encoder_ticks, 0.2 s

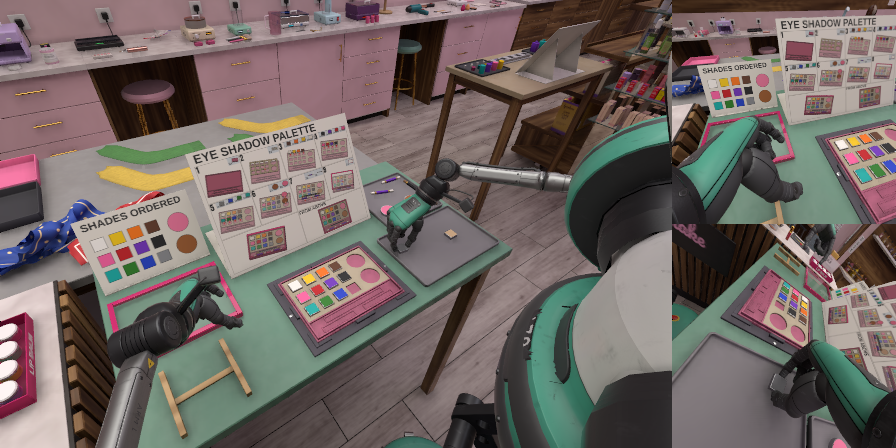R joints -20 62 8 98 95 -60 -65, 360 -392 20, 0 0 -100, 56 83 0, 11, tips 15 28 124, 16 65 126, 7 44 68, -9 40 61, -21 40 55. L joints 65 40 -81 84 -90 34 -156, 539 31 107, -20 -53 -82, -94 35 0, 45, tips 15 -6 124, 15 -87 126, 6 -44 74, -10 -40 66, -22 -39 59. Torso joints 382. Base. Camera 171 262 658, 39 -65 -66, -85 -53 3
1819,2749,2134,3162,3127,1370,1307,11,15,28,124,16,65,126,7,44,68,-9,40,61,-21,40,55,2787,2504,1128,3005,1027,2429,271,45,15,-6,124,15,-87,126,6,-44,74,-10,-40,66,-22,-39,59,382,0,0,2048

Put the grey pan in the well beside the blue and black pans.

1817,2752,2139,3168,3128,1368,1313,0,16,33,123,16,59,124,7,44,67,-10,41,60,-21,41,54,2787,2504,1128,3005,1027,2429,271,45,15,-6,124,15,-88,126,6,-44,74,-10,-40,66,-21,-39,59,382,0,0,2048
